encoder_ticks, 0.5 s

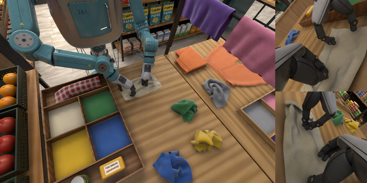R joints 74 14 -97 80 46 -42 38, 521 40 765, -1 0 -100, 71 71 0, 50, tips 15 14 124, 21 79 125, 4 79 125. L joints 22 14 -16 102 23 -73 -8, 512 158 770, 0 0 -100, -88 47 0, 0, tips 15 -44 123, 21 -52 125, 5 -47 125. Torso joints 276. Base. Camera 889 -86 1379, -47 26 -85, 42 91 4
2894,2207,947,2957,2571,1568,2479,50,15,14,124,21,79,125,4,79,125,2298,2202,1865,3207,2310,1212,1952,0,15,-44,123,21,-52,125,5,-47,125,276,0,0,2048

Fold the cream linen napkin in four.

2891,2207,946,2955,2569,1571,2479,50,15,14,125,21,80,125,4,79,125,2316,2223,1884,3177,2346,1221,1926,0,17,-60,117,20,-40,120,5,-43,122,275,0,0,2048
